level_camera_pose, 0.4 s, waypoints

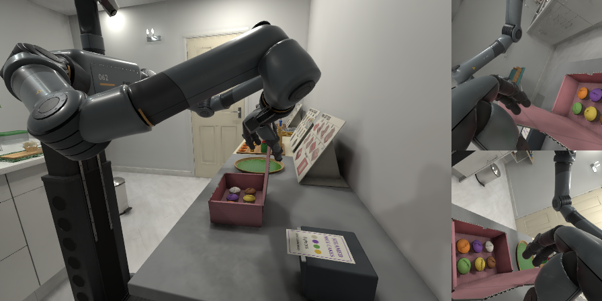R 95 126 492, 32 87 38, -51 -18 84, 69, tips 17 4 124, 27 90 125, 6 90 124, -16 89 121. L 156 120 747, 15 87 -47, 63 29 72, 75, tips 16 -1 124, 28 -92 125, 6 -93 125, -13 -40 66. Base. Camera 362, -1 25 97, 100 2 0
R524531373532587538449482584069t500500500i500500500m500500500r500500500 L539530437515587453563529572075t500500500i500500500m500500500r500500500 B500500500

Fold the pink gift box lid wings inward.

R523539373532587538450482584067t500501500i500498500m500499500 L538537437515587452563529572072t500499500m500501500
